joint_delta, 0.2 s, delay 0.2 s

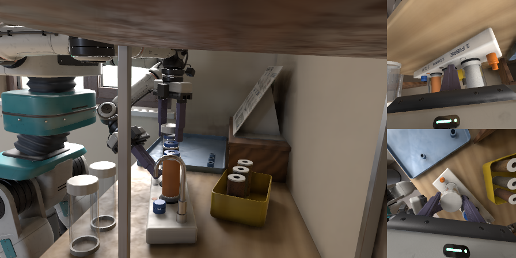R joints 93 8 -90 87 93 -90 -159, 437 25 166, 0 0 -100, 85 -53 0, 69. L joints 89 1 -132 122 -164 84 -51, 416 -32 57, 76 -24 -61, 30 95 0, 0. Torso joints 382. Base. Camera 707 -806 381, -23 95 -21, 97 24 5

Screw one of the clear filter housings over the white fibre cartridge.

R499501500500499500497479 L499501500498504495499500 B500500500
